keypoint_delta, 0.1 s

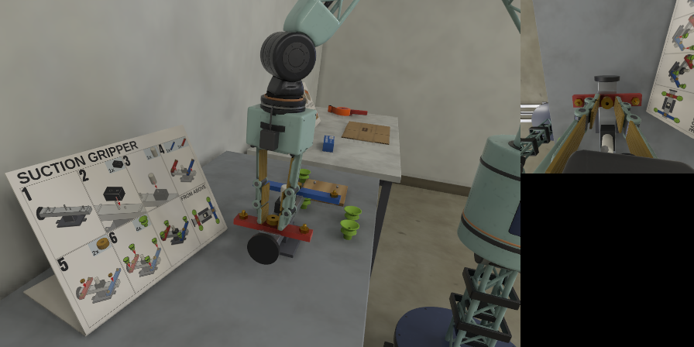R 53 376 676, 0 100 0, -88 0 48, 38. Base. Camera 500, 2 38 92, 100 -6 0

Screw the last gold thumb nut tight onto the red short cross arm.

R500500500506500520494500480 B500500500
